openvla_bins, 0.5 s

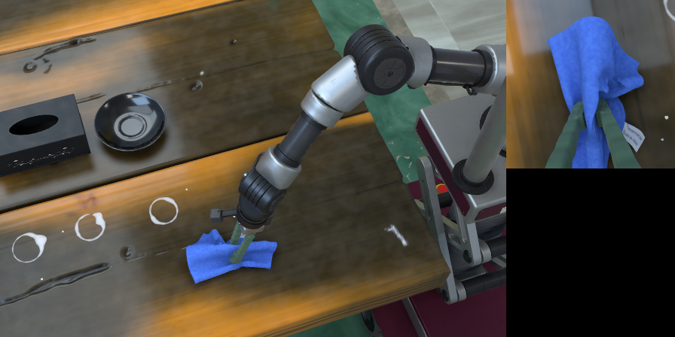R -42 191 1726, -23 57 79, -32 -81 49, 6. Camera 2354, 2 -52 -85

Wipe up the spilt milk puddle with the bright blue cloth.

115 126 129 128 128 128 19
